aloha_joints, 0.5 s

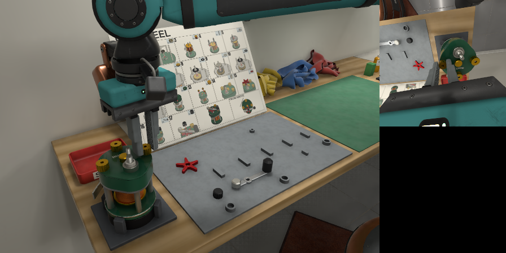R joints -22 17 78 0 85 57, 777 292 140, 0 0 -100, 57 82 0, 19. Camera 579 667 409, 26 -83 -49, -96 -29 -2
[-0.388, 0.302, 1.361, -0.004, 1.475, 0.993, 0.17]

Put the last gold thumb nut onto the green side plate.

[-0.389, 0.307, 1.357, -0.004, 1.477, 2.195, 0.12]
